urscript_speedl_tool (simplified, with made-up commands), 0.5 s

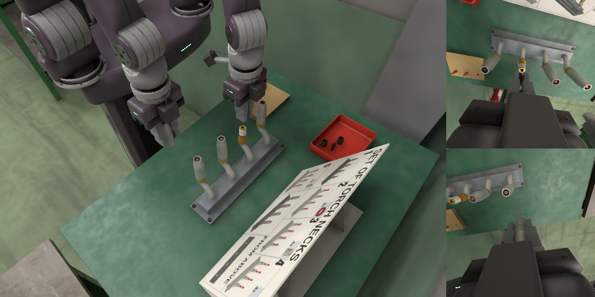R -145 480 400, 0 100 0, -67 0 -74, 25. L 29 520 493, 0 100 0, -67 0 -74, 9. Base. Camera 1581, -4 80 60, 100 5 0

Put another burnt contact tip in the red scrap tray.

right: speedl(in_tool([0.000, -0.001, 0.000, 0.00, 0.00, 0.00]), a=5)
right: rq_move(218)
left: speedl(in_tool([0.100, -0.159, -0.044, 0.00, 0.01, 0.00]), a=5)
left: rq_move(239)
set_base([0.000, 0.000, 0.000])
